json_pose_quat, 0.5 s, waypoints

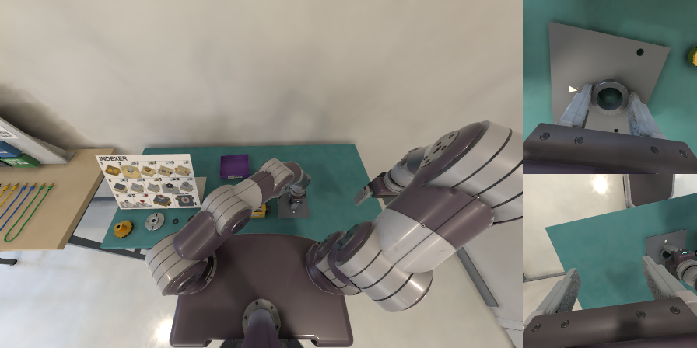R 267 -393 305, 0 0 -100, 0 100 0, 94. L 392 -170 21, 0 1 -100, 100 3 0, 54. Base. Head 0 57. Camera 12 -3 873, 54 0 -84, 0 -100 0
{"right": {"position": [0.267, -0.393, 0.305], "rotation": [0.002, 0.000, 1.000, 0.001], "gripper": 0.094}, "left": {"position": [0.392, -0.170, 0.021], "rotation": [0.001, -0.697, -0.717, -0.003], "gripper": 0.054}, "base": [0.000, 0.000, 0.000], "head": [-0.002, 0.995]}

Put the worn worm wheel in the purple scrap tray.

{"right": {"position": [0.266, -0.393, 0.305]}, "left": {"position": [0.392, -0.170, 0.026], "rotation": [0.002, -0.697, -0.717, -0.003], "gripper": 0.068}}
